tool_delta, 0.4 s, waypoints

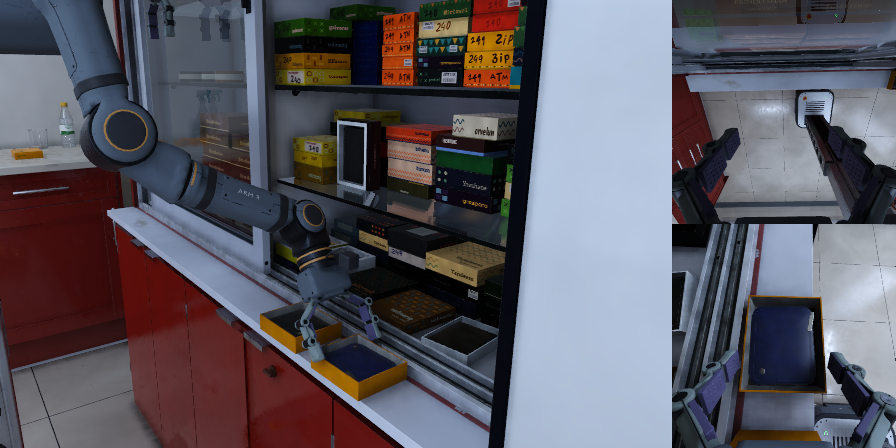R 22 432 802, 35 82 -45, -79 0 -61, 106. L -446 -93 1464, 0 100 0, 59 0 -81, 106. Camera 459, 0 26 96, 100 0 0

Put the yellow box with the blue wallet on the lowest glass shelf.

R500500500500500501489 L500500500500500500500
